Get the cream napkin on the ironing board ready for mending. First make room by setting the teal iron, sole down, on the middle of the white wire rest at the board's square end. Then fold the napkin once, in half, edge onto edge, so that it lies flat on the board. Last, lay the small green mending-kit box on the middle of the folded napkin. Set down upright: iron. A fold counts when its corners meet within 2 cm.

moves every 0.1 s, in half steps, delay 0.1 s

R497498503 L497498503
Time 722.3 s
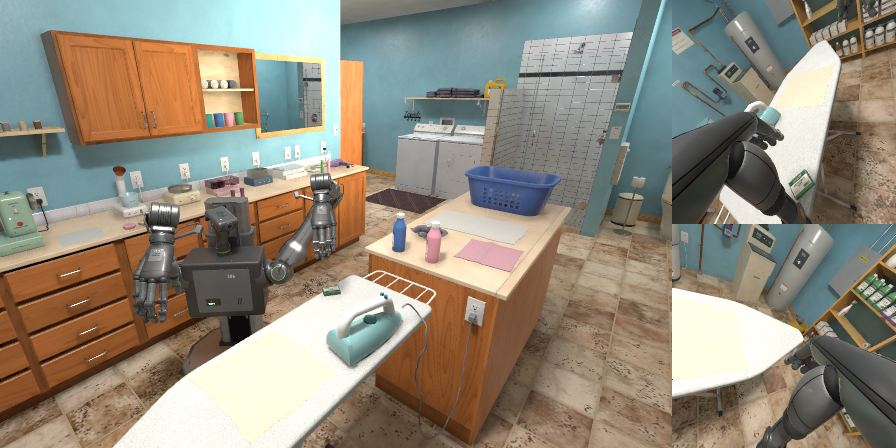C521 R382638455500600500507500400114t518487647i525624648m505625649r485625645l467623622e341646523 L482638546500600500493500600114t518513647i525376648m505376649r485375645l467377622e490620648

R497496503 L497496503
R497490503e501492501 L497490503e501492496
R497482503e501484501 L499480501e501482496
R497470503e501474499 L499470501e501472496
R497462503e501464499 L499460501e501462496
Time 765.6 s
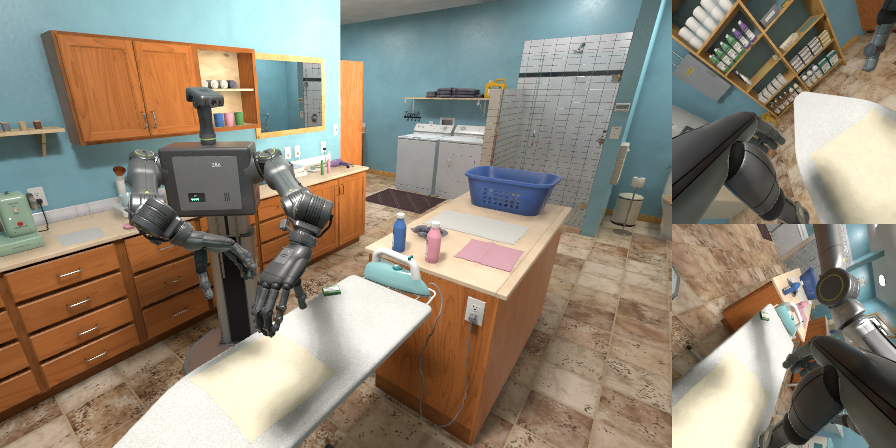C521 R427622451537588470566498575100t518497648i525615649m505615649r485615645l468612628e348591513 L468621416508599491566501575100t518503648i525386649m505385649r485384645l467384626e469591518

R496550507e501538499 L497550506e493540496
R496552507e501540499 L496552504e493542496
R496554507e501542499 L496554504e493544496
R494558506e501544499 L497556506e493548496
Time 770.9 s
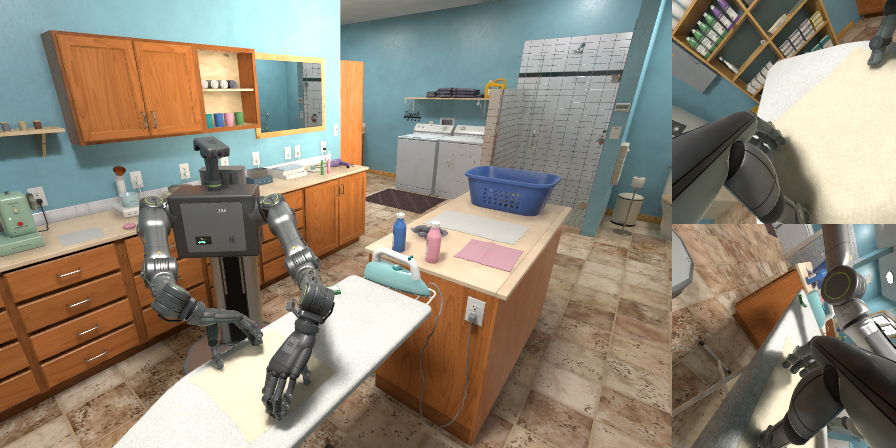C521 R426678452538588470566497575100t518497648i525615649m505615649r485615645l468612628e347645514 L468678415509599491566501575100t518503648i525386649m505385649r485384645l467384626e468641518

R503508500 L499510504i500499500
R501510499 L499512504
R501514499
L500512503500500500500i500499500
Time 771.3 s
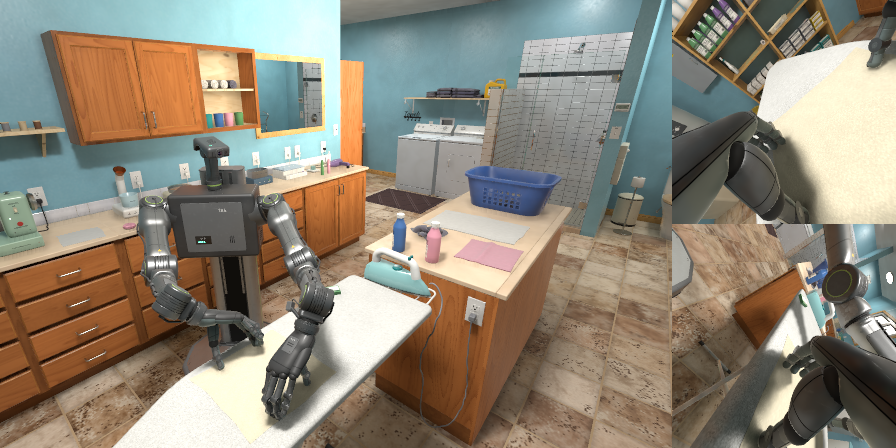C521 R426678452538588470566497575101t518497648i524615649m505615649r485615645l468612628e348643514 L468678415509599490566501575100t517503648i525386649m505385649r485384645l467384626e468640518

R500512500
R499510501
Ri501498500 L499514501t501500499
Li501498499
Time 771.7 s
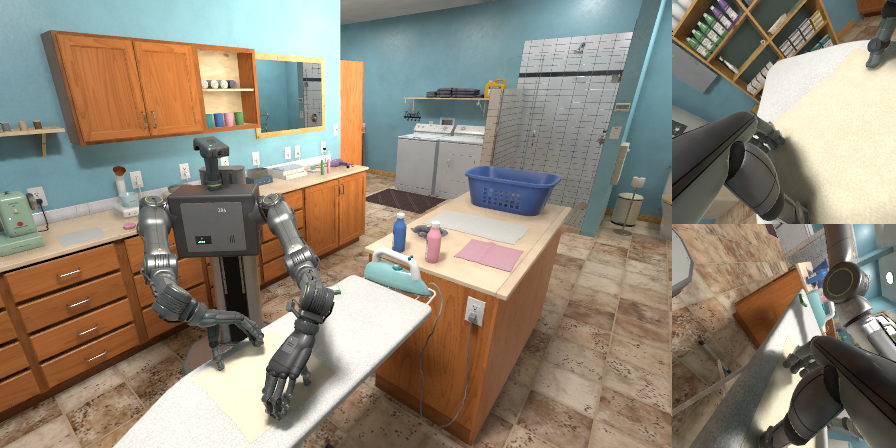C521 R426678452538588470566497575101t517497648i524616649m505615649r485615645l468612628e348642514 L468678415509599490566501575100t517503648i524386649m505385649r485384645l467384626e468640518

Ri502498500
L499512504t502500500
R499512501i502497501
Rt502501500 Lt502500501
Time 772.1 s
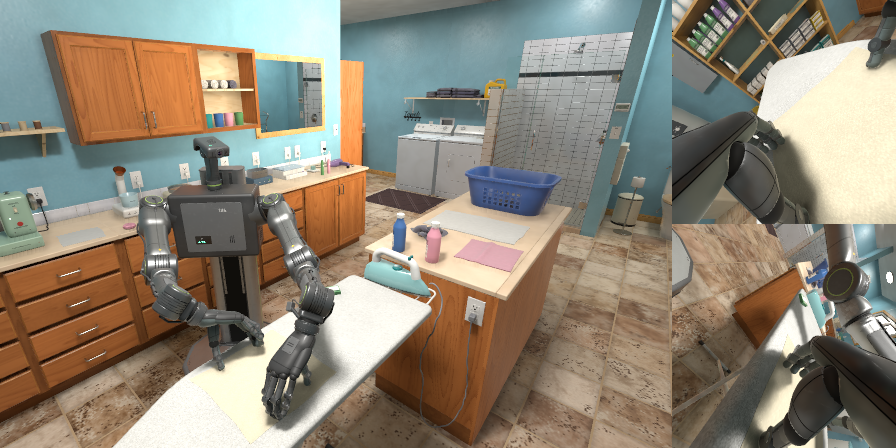C521 R427679452538588470566497575101t517496648i525616649m505615649r485615645l468612628e348642514 L468679415509599490566501575100t517504647i525385649m505385649r485384645l467384626e468640518

Li501499500
Lt502500501
Li501499501
Rt502502500i502497501
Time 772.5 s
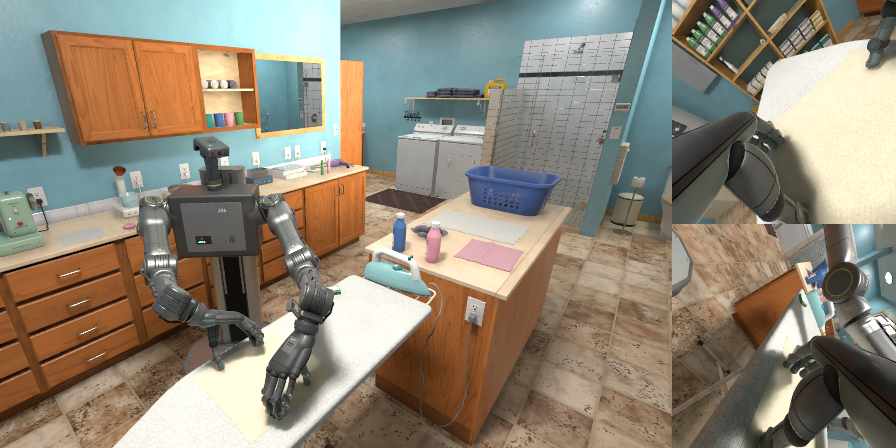C521 R427679452538587470566497575101t517496648i525615649m505615649r485615645l468612628e348642514 L468678415509599490566501575100t517503648i525385649m505385649r485384645l467384626e468640518

hold
Rt502504501i501496501m500499500r500499500l500497501 Lt502500500i501500500m500501500r500501500l500501501
R499512501t501507501i501494500m500495500r500495500l500494502 Lt501496500i500504500m500505500r500505500l500504502
Rt501510501i500491500m500492500r500492500l499492502 Lt501493500i500507500m500508500r500508500l500507503
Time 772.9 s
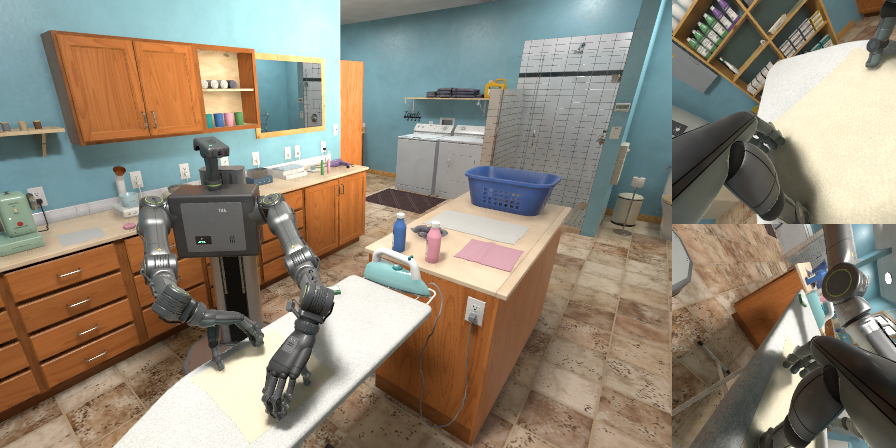C521 R427678452538587470566497575101t517496647i525615649m505614649r485615645l468608629e348642514 L468678415509599490566501575099t517503648i525386650m505386649r485385645l467385626e468641518

Rt501513500i500487500m500490500r500490500l499493500 Lt501489500i500511500m500510500r500510500l500508503
Rt502513501i501485501m500489500r500489500l499494499 Lt501487500i501512500m500511500r500510500l500509502
Rt503513500i501485501m500489500r500489500 Lt501486500i501512500m500511500r500511500l500509501
Rt503513501i502485501m500489500r500489500l500495499 Lt501486500i500513500m500511500r500511500l500509500
